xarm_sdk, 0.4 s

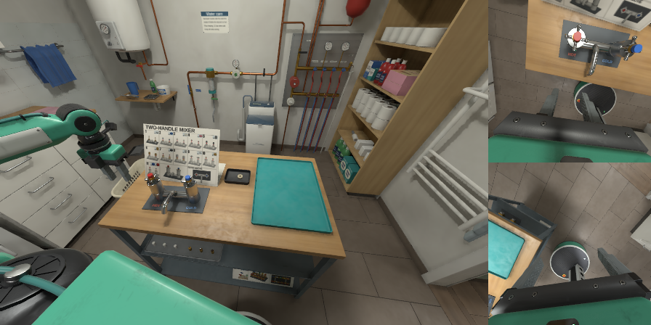R 420 -421 1142, 0 0 -100, -57 -82 0, 110. L 352 563 1092, 0 0 -100, 27 -96 0, 44. Base. Camera 132 30 1488, 71 26 -65, 35 -94 0
right.set_servo_cartesian([420.3, -420.9, 1142.0, -179.8, 0.0, -34.8])
right.set_gripper_position(850)
left.set_servo_cartesian([351.9, 562.5, 1091.7, 179.9, 0.1, 15.5])
left.set_gripper_position(340)
base.move(0.0, 0.0, 0.0)

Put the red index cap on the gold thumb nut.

finish()
